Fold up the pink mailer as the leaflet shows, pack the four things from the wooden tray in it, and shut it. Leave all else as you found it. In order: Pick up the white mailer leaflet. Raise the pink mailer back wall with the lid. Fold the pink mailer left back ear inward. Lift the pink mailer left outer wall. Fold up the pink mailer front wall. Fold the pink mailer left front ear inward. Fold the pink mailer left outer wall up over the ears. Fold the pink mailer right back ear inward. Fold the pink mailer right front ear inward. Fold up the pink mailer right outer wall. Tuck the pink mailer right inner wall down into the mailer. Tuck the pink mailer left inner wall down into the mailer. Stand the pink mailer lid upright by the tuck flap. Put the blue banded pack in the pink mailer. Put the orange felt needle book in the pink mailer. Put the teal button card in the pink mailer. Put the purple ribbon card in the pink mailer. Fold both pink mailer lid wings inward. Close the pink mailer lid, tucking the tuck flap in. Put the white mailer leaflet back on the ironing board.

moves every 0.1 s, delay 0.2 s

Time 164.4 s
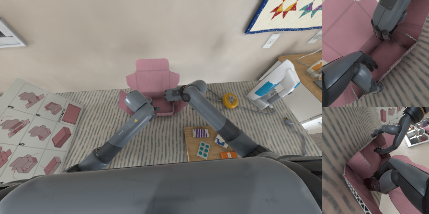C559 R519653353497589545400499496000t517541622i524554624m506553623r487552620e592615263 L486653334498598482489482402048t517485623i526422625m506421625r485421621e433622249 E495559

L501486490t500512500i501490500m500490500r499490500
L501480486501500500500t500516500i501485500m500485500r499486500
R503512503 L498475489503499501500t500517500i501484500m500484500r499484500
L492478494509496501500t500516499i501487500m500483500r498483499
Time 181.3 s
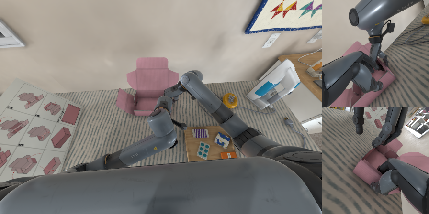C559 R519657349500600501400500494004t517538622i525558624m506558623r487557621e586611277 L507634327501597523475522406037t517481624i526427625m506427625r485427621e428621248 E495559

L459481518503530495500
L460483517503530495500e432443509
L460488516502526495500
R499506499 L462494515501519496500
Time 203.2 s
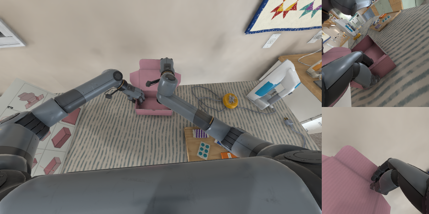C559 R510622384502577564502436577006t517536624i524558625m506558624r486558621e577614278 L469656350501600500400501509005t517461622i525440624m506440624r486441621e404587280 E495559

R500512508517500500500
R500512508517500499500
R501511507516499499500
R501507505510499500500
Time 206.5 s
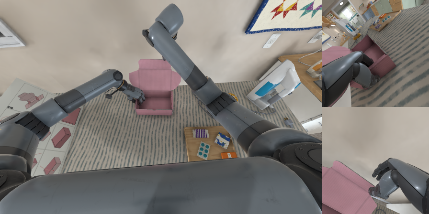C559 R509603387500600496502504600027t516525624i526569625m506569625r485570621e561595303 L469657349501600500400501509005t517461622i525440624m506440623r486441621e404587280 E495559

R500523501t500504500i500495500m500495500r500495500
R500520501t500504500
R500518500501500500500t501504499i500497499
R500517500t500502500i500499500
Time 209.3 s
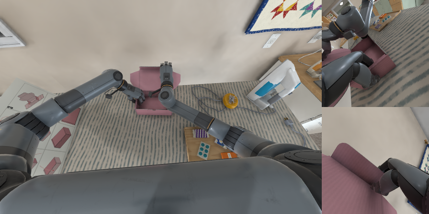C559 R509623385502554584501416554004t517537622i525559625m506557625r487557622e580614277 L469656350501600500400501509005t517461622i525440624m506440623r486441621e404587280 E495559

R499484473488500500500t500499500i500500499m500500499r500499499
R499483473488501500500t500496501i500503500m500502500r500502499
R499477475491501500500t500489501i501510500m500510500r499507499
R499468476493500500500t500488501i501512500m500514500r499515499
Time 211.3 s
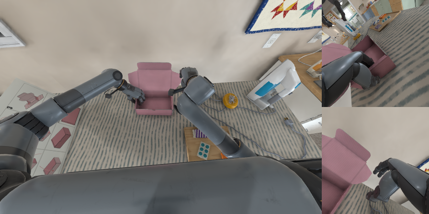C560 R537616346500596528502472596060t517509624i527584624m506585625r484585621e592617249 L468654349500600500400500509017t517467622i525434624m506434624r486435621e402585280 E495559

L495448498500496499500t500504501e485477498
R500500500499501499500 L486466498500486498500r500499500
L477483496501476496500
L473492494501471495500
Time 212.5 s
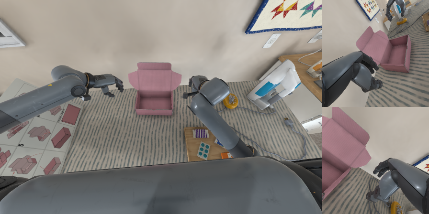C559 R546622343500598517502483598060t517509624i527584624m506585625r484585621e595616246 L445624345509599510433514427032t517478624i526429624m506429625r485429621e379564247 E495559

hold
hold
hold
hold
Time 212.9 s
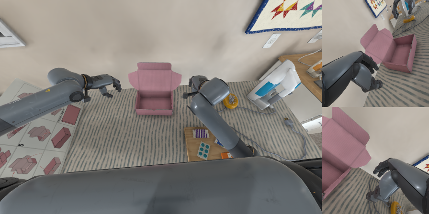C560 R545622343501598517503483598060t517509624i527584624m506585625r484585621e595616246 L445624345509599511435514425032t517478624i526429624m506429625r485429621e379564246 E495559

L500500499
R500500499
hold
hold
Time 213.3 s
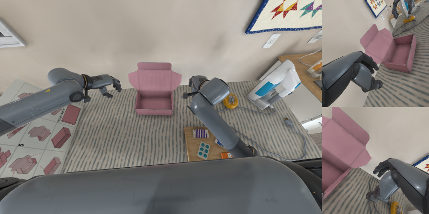C559 R545622343501598517503483598060t517509624i527584624m506585625r484585621e595616246 L445624344509599511435514425032t517478624i526429624m506429625r485429621e379564246 E495559

R500499499
R500496499e502496500 L500497499
R500491500e502490500 L500491499e500489500
R500484500e500483500 L500483500e500482501
R500477500e500480501 L500477500e500477501
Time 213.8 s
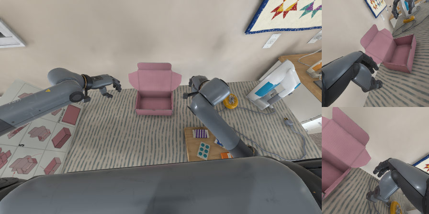C560 R545621343501598517502483598060t517509624i527584624m506585625r484585621e595616246 L445624344509599511435514425032t517478624i526429624m506429625r485429621e379563246 E495559

R500473500e500479503 L500473500e499475500
R500476500e500479501 L500476500e500477500
R500479500e500479499 L500479500e500479500
R500479500e500479499 L500479500e500479500
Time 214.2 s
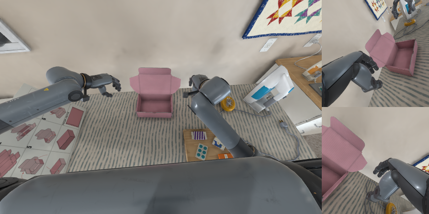C559 R545620343501598518503482598060t517509624i527584624m506585625r484585621e595616247 L445622344509599511435514425032t517478624i526429624m506429625r485429621e378562247 E495559

R500479500e500479499 L500479500e500479500
R500478500e500479500 L500478500e500479500
R500479499e501479499 L500479500e500479500
R500482500e501479498 L500482500e500481500
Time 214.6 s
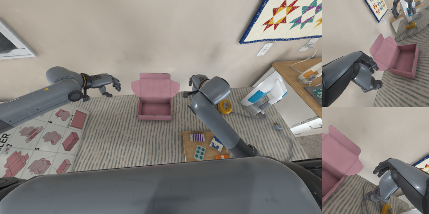C559 R545620343501598517502483598060t517509624i527584624m506585625r484585621e595616247 L445622344509599511435514425032t517478624i526429624m506429625r485429621e379562246 E495559

R500489500e501482496 L500488500e501486500
R500495500
hold
R500500500 L500500500
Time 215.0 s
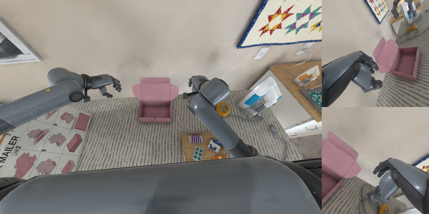C559 R545622343501598517503483598060t517509624i527584624m506585625r484585621e595616246 L445624344509599511435514425032t517478624i526429624m506429625r485429621e379563247 E495559

hold
hold
R512517485499506501500t500498500i500503500m500502500r500502500
R524534471497512501500t500493500i501507500m500507500r499506500
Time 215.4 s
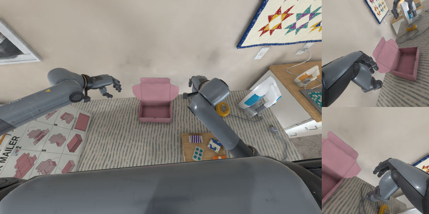C559 R545622343501598517503483598060t517509624i527584624m506585625r484585621e595616246 L445624344509599511435514425032t517478624i526429624m506429625r485429621e379563246 E495559

R528540464496514501500m500506500
R527539464496514501500
R527541465496514501500
R527541466496514501500r500501500e497485455
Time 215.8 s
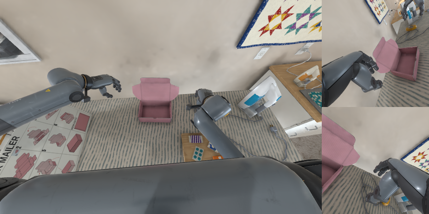C559 R556638329501599512522488597072t517502624i528591624m506591625r483591621e595614224 L445624344509599511435514425032t517478624i526429624m506429625r485429621e379563247 E495559

R528541466496514501500
R528541466496514501500
R528541466496514502500
R527540466496513501500
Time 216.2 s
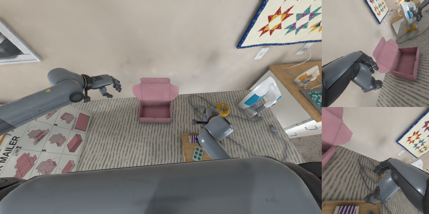C560 R569656314501600506543494590073t517502624i528591624m506591625r483592621e592607205 L445624344509599511435514425032t517478624i526429624m506429625r485429621e379563246 E495559

R527539465497510501500e495485476
R526539467498506500500e498484479
R520535476499503500500e497490487
R512529485499502500500
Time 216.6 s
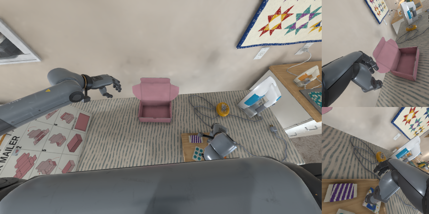C559 R580673299500600501556499583073t517502624i528591624m506591625r483592621e590601194 L445624344509599511435514425032t517478624i526429624m506429625r485429621e379563247 E495559

R505516493
R501505498
hold
hold
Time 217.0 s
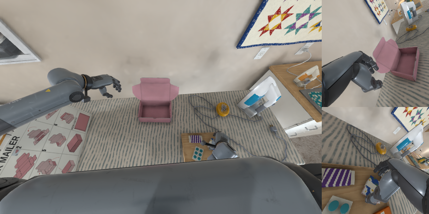C559 R583681295500600500557500582073t517502624i528591624m506591625r483592621e588600193 L445624344509599511435514425032t517478624i526429624m506429625r485429621e379563246 E495559

hold
R500502500500499500500
R500504499500498500500
R500505499
R500506500
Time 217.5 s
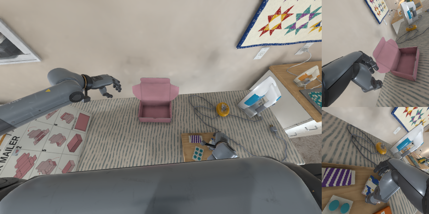C559 R583682295500600500556500583073t517502624i528591624m506591625r483592621e588600193 L445624344509599511435514425032t517478624i526429624m506429625r485429621e379563247 E495559

R499506500
R499505500
R500505500
R501505500
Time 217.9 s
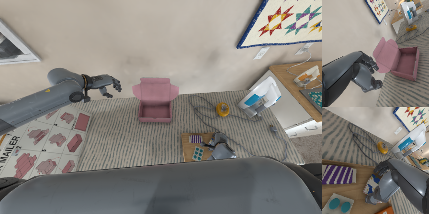C559 R583685295500600500556500583073t517502624i528591624m506591625r483592621e588601194 L445624344509599511435514425032t517478624i526429624m506429625r485429621e379563247 E495559

R500505500
R500506500
R500506500
R500500499t500501500
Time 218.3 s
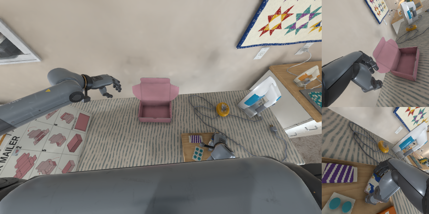C559 R583687295500600500556500583073t517502624i528591624m506591625r483592621e587602194 L445624344509599511435514425032t517478624i526429624m506429625r485429621e379563247 E495559

hold
hold
hold
R500500500
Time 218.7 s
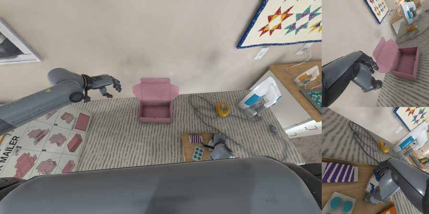C559 R583687295500600500556500583073t517502623i528591624m506591624r483592621e587602194 L445624344509599511435514425032t517478624i526429624m506429625r485429621e379563247 E495559

Rm500501500
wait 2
Rt500503500i500496500m500497500r500497500
Rt500509500i499491500m500492500r501491500
Rt500513500i499487500m500488500r501488500
Rt500507500i500498500m500492500r501493500
Rt501506500i500498500m500502500r500499500
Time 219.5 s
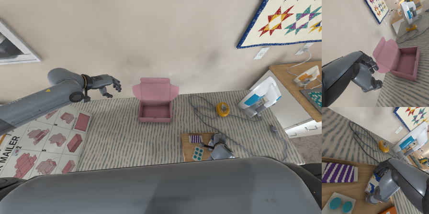C559 R583687295500600500556500583062t517507623i527585624m506586624r484586621e587602194 L445624344509599511435514425032t517478624i526429624m506429625r485429621e379563246 E495559

Rt501513500i500495500m500502500r500499500
R500499500t501517499i499492500m500499500
R501496500
R501492500t500517498i499489499m500495499
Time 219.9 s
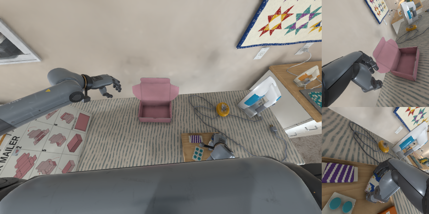C559 R583687295500600500556500583060t517508624i527585625m506586625r484584621e587602194 L445624344509599511435514425032t517478624i526429624m506429625r485429621e379563247 E495559

R500487500
R500482500
R500479500t501517499
R500480500
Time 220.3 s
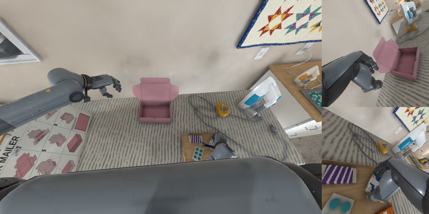C559 R583682295500600500556500583059t516509623i527584624m506585624r484585621e588600192 L445624344509599511435514425032t517478624i526429624m506429625r485429621e379563246 E495559

R500487500
hold
R500500500
hold
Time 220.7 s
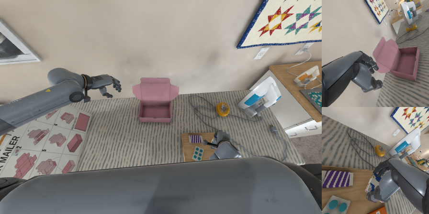C559 R583676295500600500556500583059t516509623i527584624m506585624r484584621e589598191 L445624344509599511435514425032t517478624i526429624m506429625r485429621e379563247 E495559

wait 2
R482484510500499500500e501506506
R464470521500497500500e498514514
R455474527500494500500e494522522
R451486529500492500500e491527529
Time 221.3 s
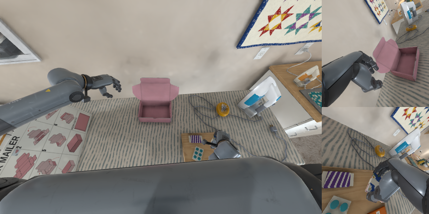C559 R578671298500600500555500584059t516509623i527584624m506585624r484584621e588601194 L445624344509599511435514425032t517478624i526429624m506429625r485429621e378563247 E495559

R448494530500491500500e489529534
R447498530500490500500e486528538
R447499531500490501500e483526540
R448499530500490501500t503517499m500496500e481522540
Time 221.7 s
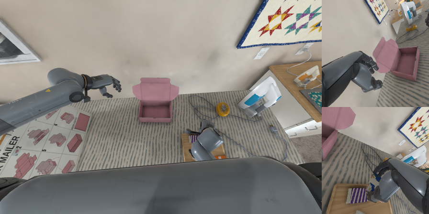C559 R556665310500600501544499590059t516509623i527584624m506585624r484584621e583613208 L445624344509599511435514425032t517478624i526429624m506429625r485429621e379563246 E495559

R447500530500490501500e479519541
R447500530500490501500
R446499531500490501500e485512549
R447499530500490500500e490507554
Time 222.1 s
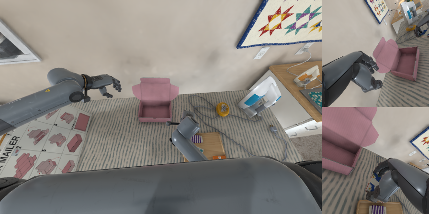C559 R533665323500600500530500595059t517509624i527584624m506584625r484584621e574622227 L445624344509599511435514425032t517478624i526429624m506429625r485429621e379563247 E495559

R448499531500490500500e492503558
R447499531500490501500e492498561
R448500530500490501500e492492563
R451502528500490501500t500517499e492486561
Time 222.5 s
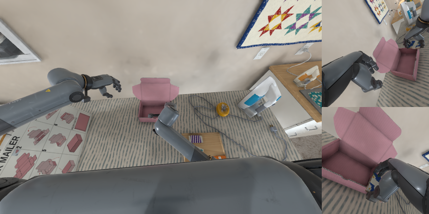C559 R509665337501600500515500599059t517509624i527584624m506584625r484584621e569624253 L445624344509599511435514425032t517478624i526429624m506429625r485429621e379563247 E495559

R466514520500493501500e492488540
R483526511500497502500e495492521
R494531503500499502500e501494513
R501530500e501497506
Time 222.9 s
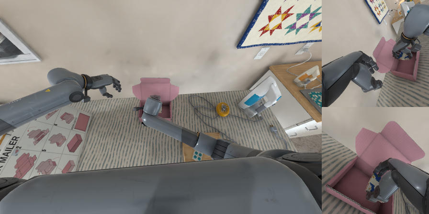C560 R492670346501600500503500600059t517509624i527584624m506584625r484584621e566619271 L445624344509599511435514425032t517478624i526429624m506429625r485429621e379563246 E495559

R502529499
R500525499
R500519500
R500512500
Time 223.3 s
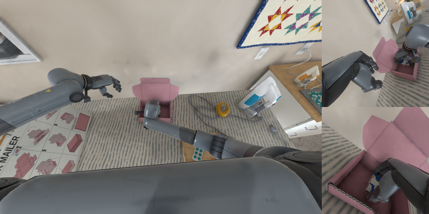C559 R491683347500600500502500600059t516509624i527584624m506584625r484584621e564618273 L445624344509599511435514425032t517478624i526429624m506429625r485429621e378563247 E495559

R500505500
hold
hold
hold
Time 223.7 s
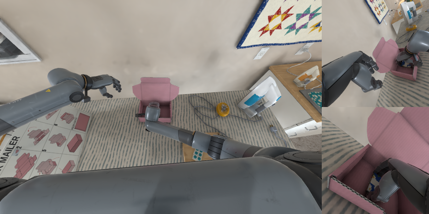C559 R491687347500600500502500600059t516508624i527584624m506584625r484584621e563619273 L445624344509599511435514425032t517478624i526429624m506429625r485429621e379563246 E495559

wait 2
Rt501509500i500495500m500498500r500499500
Rt500501500i500499500m500499500r500499500
Rt500499500i500501500m500501500r500501500
Rt500499500i500502500m500502500r500502500
Rt500499500i500503500m500503500r500503500
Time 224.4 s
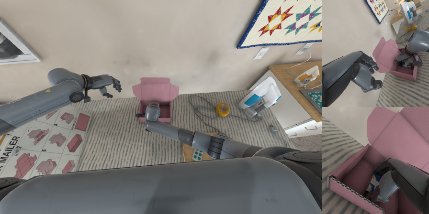C559 R491687347500600500502500600062t516506624i527585624m506585625r484584621e563619273 L445624344509599511435514425032t517478624i526429624m506429625r485429621e379563247 E495559

Rt500498500i500503500m500503500r500503500
Rt500496500i500504500m500505500r500505500
Rt500497500m500505500
Rr500502500
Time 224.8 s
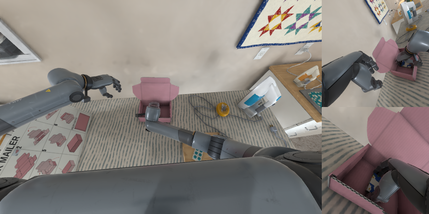C559 R491687347500600500502500600068t516504624i527588624m506588625r484588621e563619273 L445624344509599511435514425032t517478624i526429624m506429625r485429621e379563247 E495559

hold
hold
hold
R500495500
R500488500
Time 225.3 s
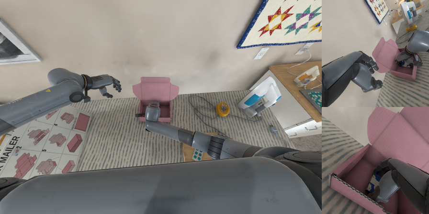C559 R491687347500600500502500600072t516503624i528590624m506592625r484590621e563619273 L445624344509599511435514425032t517478624i526429624m506429625r485429621e379563247 E495559

R500476500
R501462500
R501454500m500499500e509498505
R500452499e507497507
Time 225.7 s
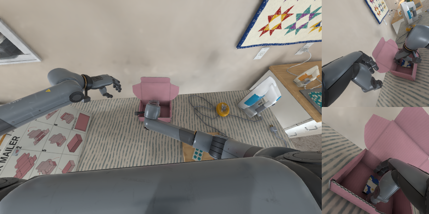C559 R491676347499600500502500600072t516503624i528590624m506592625r484590621e566619272 L445624344509599511435514425032t517478624i526429624m506429625r485429621e379563246 E495559

R511462491t501504500i500496500m500495500r500496500
R531484476500499499500t501503500i500497500m500499500
R545499464t501508500i500494500m500498499
R551504460500499500500t500501500i500499500m500499500e550497462
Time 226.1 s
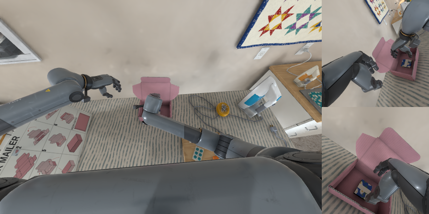C560 R497661342500600500502500600066t517505624i527587624m506589625r484588621e574618269 L445624344510599510435514425032t517478624i526429624m506429625r485429621e379563246 E495559

R551504459500499500500t500506500i500496500m500497500e551491461
R549504460t500499500i500501500m500498500e548486460
R549505461499499499500m500499500
R548505461499498499500
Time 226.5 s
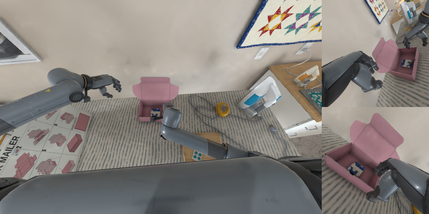C559 R518663326499600501501499600059t517510624i527584624m506587624r484587621e595615253 L445624344509599511435514425032t517478624i526429624m506429625r485429621e378563247 E495559

R549504461
R549504460500499500500e542457462
R549504461500498500500
R549504461
